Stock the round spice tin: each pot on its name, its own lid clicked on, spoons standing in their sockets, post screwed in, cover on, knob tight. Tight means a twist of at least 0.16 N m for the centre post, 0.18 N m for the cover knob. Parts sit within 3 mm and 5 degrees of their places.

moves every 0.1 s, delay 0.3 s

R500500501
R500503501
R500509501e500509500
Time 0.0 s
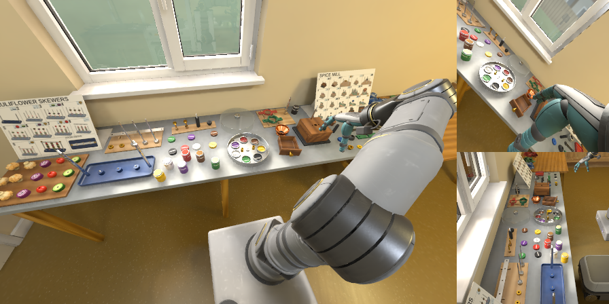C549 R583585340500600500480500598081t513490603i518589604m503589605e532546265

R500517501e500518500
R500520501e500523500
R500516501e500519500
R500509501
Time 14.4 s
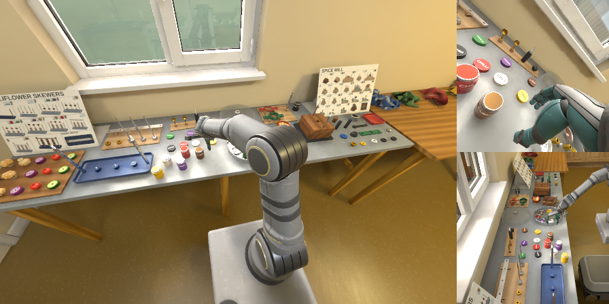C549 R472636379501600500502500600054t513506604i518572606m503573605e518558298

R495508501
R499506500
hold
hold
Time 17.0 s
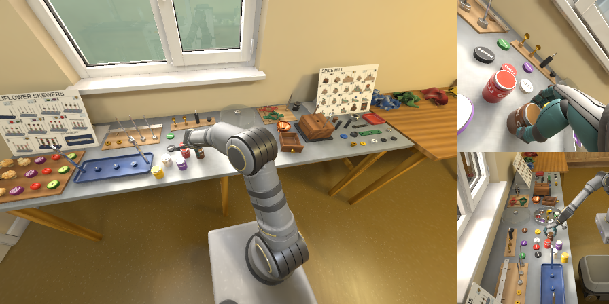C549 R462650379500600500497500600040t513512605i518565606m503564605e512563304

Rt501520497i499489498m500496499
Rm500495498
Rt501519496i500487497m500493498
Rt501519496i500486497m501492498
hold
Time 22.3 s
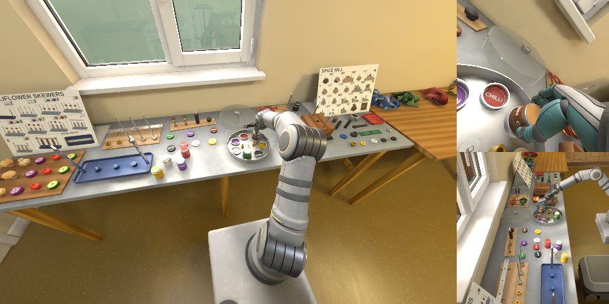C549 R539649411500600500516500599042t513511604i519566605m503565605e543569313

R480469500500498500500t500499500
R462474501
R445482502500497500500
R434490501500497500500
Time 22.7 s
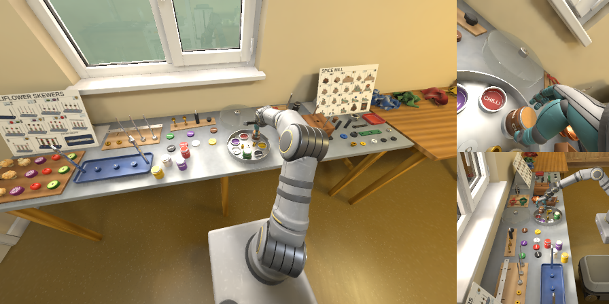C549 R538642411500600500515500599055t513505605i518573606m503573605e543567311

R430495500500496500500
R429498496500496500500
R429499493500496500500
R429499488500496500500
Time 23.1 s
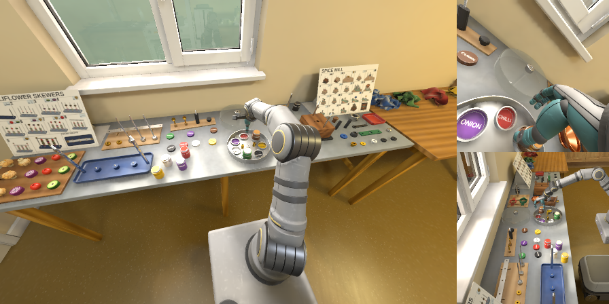C549 R520636411500600500512500599055t513505605i518573606m503573605e534566312

R430499485500496500500
R431499480500496500500e475503498
R433499476501496500500
R435499472501496500500
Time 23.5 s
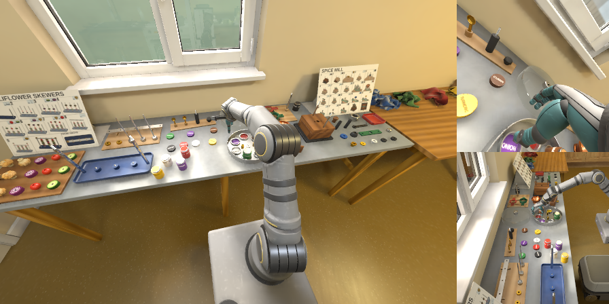C549 R495636409500600500507500600055t513505605i518573606m503573605e524568313

R437499468500496500500
R439499464
R441499461500497501500
R444501461500497501500
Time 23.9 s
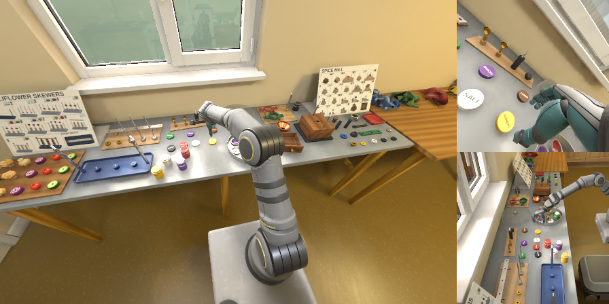C549 R472636400501600500502500600055t513505605i518573606m503573605e516568311

R449503463500497500500
R460507471
R474510481
R487511490
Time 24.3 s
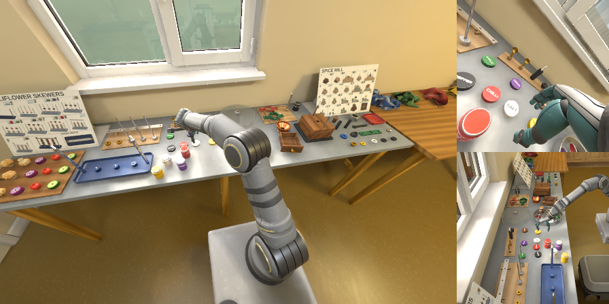C549 R452636388500600500499500600055t513505605i518573606m503573605e507568307

R495509496
R499506499
hold
hold
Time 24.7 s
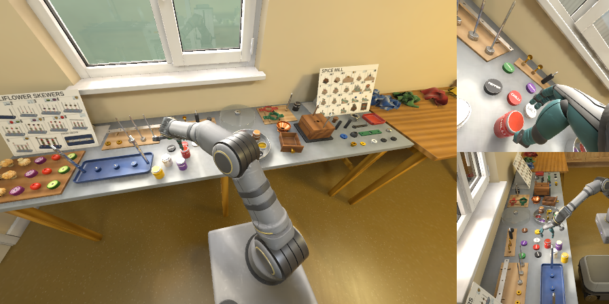C549 R443639381500600500498500600055t513505605i518573606m503573605e504570306

hold
hold
R501500500
R501504500
R501510500
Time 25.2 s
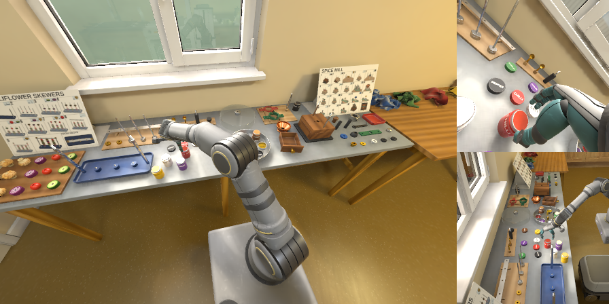C549 R443640381500600500498500600055t513505605i518573606m503573605e503570306

R501517500
R501522500
R501521500
R501516500
R501510500
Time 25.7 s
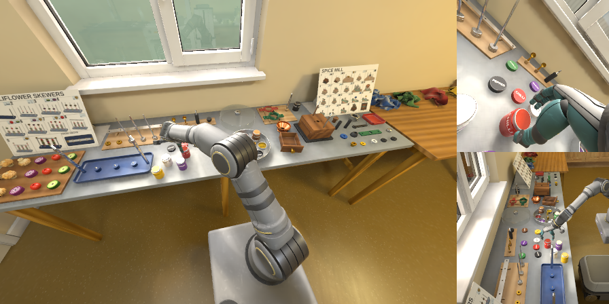C549 R443644381500600500498500600055t513505605i518573606m503573605e502571307

R500505500
hold
R501501500
hold
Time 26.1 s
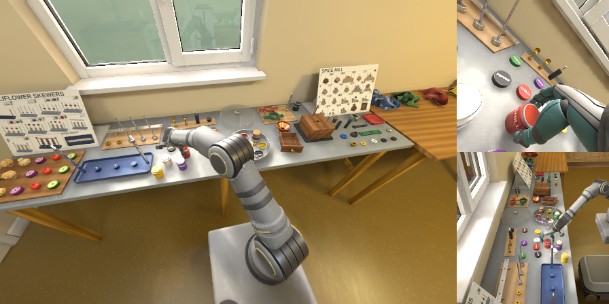C549 R443650381500600500498500600055t513505605i518573606m503573605e501573307

hold
hold
hold
Rt500503500i500499500m500497500
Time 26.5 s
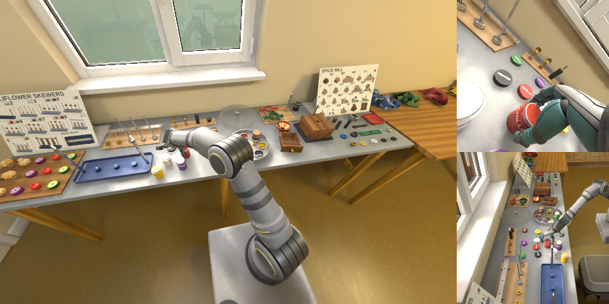C549 R443650381500600500498500600055t513505605i518573606m503573605e501573307

Rt500505500i500496500m500495500
hold
Rt500505500i500496500m500495500
Rt500504500i500496500m500495500
Rt500504500i500495500m500495500
Rt500504500i500495500m500495500
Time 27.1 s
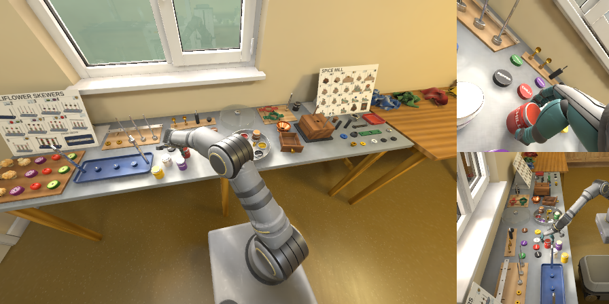C549 R443650381500600500498500600046t513510605i518569606m503568605e501573307

Rt499500500i500495500m500495500
Rt500504499i500497499m500499499
Rt500512498i500493499m501497499
Rt502521496i500489498m501496498
Rt502522496i499488498m501494499
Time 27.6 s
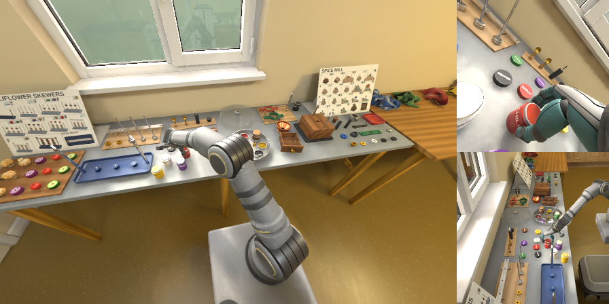C549 R443650381500600500498500600040t513511605i518564606m503563606e501573307

Ri499486497m500492498
hold
Ri499485497
hold
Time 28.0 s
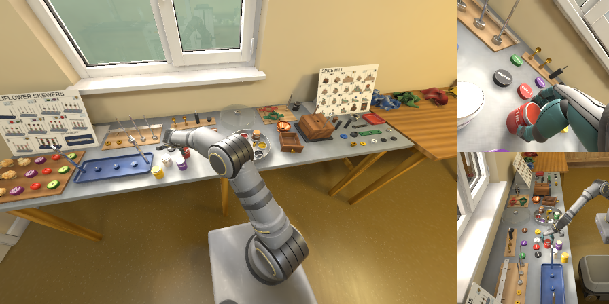C549 R443650381500600500498500600037t513514604i518564605m504563605e501573307

hold
R502491501
R505484502
R518478507
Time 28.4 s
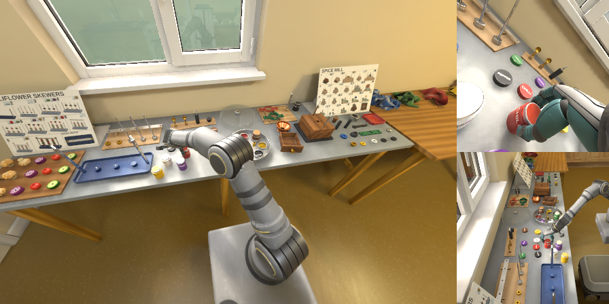C549 R443650381500600500498500600037t513514604i518564605m503563605e501573307

R532477513e524486500
R546479520
R554483523
R559488525
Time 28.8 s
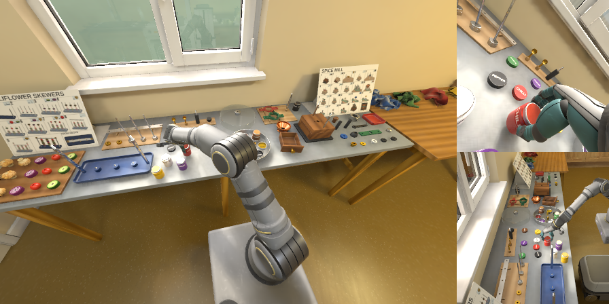C549 R448644383500600500498500600037t513514604i518564605m503563605e505569307

R561491525
R562493526
R561493526
R561494526
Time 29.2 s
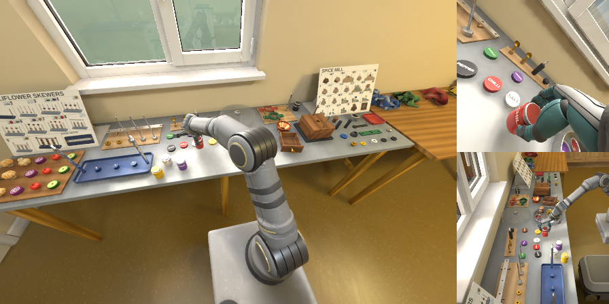C549 R467640391500600500498500600037t513514604i518564605m503563605e515565307

R561494526
R561495526
R562495526
R562496526
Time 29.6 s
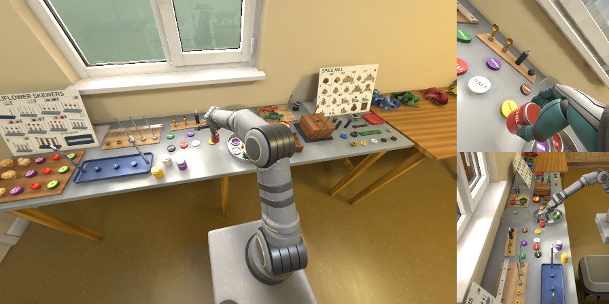C549 R490637401500600500498500600037t513514604i518564605m503563605e524563308

R561497526
R557498524
R551500521
R537505515
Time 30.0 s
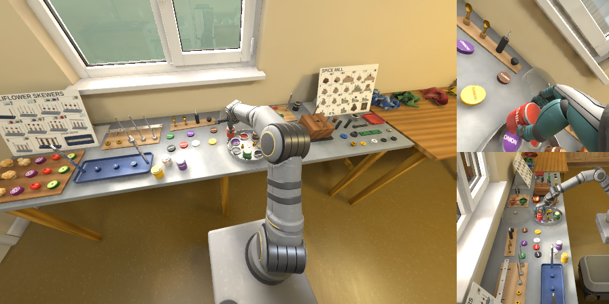C549 R508636408500600500498500600037t513514604i518564605m503563605e533565311

R523509509
R511510505
R504508502
R501506501
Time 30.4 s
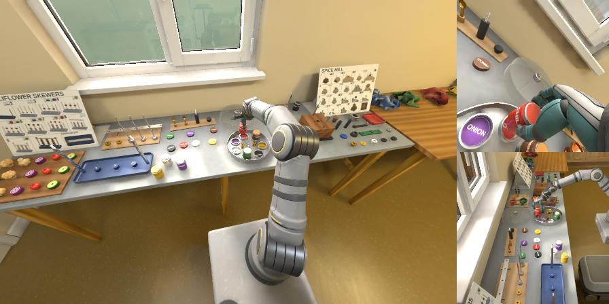C549 R522638414500600500498500600037t513514604i518564605m503563605e540569314

hold
hold
hold
R500506499e505502501
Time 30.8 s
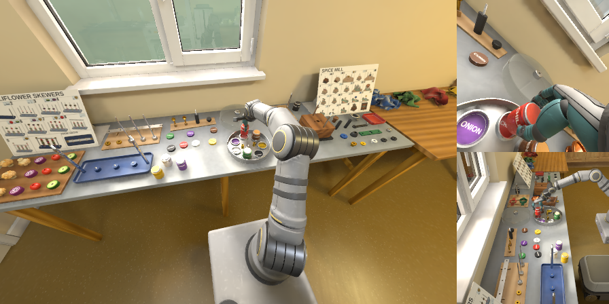C549 R523640415500600500498500600037t513514604i518564605m503563605e540570315

R500512498e504503502
R501516498e503504503
R501517499e500504504
R500516500t501521495i500486497e499504504
R500514500e499504504
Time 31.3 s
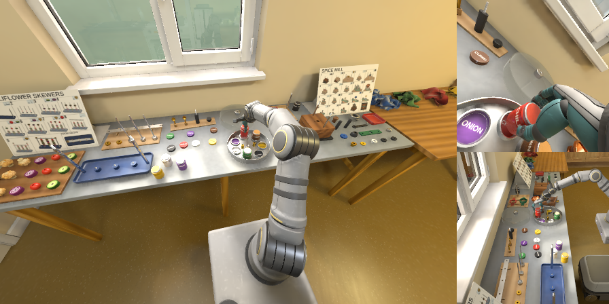C549 R523643415500600500498500600037t513514604i518564605m503563605e541571316

Re499503502
R500504500
hold
hold
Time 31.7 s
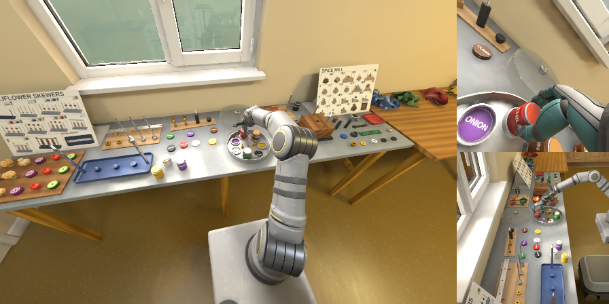C549 R523648414500600500498500600037t513514604i519564605m503563605e541573317

Rt501516497i499489498m501494499
Rt500505500i500496500m500498500
Rt500499500i500501500m500501500
Rt500499500i500501500m500501500
Rt500499500i500502500m500502500
R501499500500501500500t500498500i500502500m500503500
R501490500500500500500t500495500i500506500m500507500
R499480500t500493500i499507500m500508500
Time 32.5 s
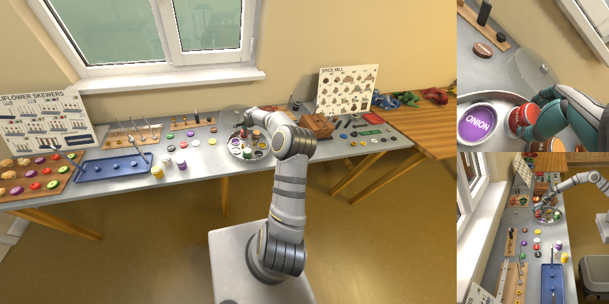C549 R523645417500600500496500600041t513512605i519566606m503564605e543569320

R494470499500499500500t500495500
R485466496
R469472492
R453482488
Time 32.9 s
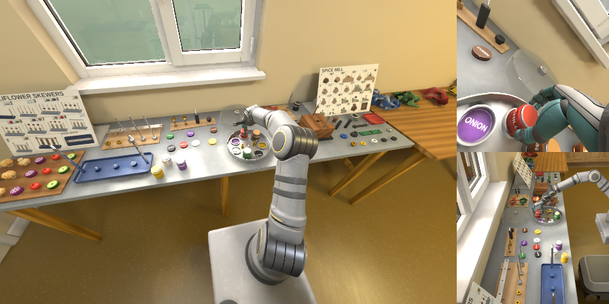C549 R523640417500600500495500600053t513506605i518572606m503572606e543567318

R441492485
R435497483
R434498479
R435499476
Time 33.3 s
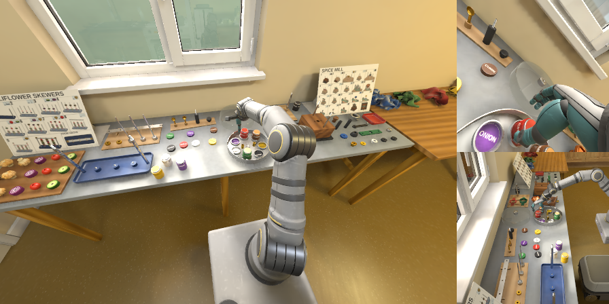C549 R509633413500600500495500600055t513505605i518573606m503573605e537564316

R436498472
R438499468
R441499464
R443499460
